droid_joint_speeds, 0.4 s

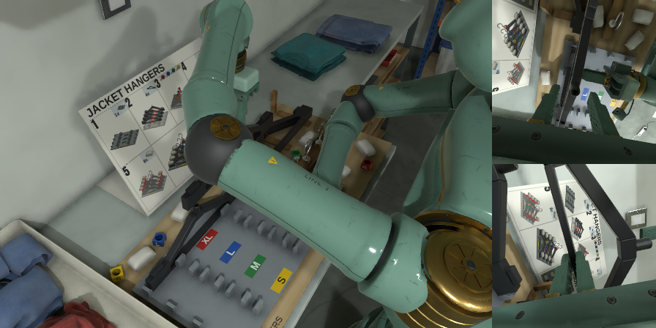R joints 72 9 -104 106 16 -128 54, 526 20 162, 100 0 0, 0 0 100, 8. L joints 114 9 -90 71 144 -120 14, 536 22 283, 0 0 -100, -100 -1 0, 42. Torso joints 289. Base. Camera 132 580 807, 40 -60 -69, -84 -54 -1

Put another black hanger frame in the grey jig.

[0.00, 0.00, 0.00, 0.00, 0.00, 0.00, 0.00, 1.00, -0.17, 0.04, -0.02, 0.13, -0.24, 0.16, -0.01, 0.62, 0.000, 0.000, 0.000, 0.000]
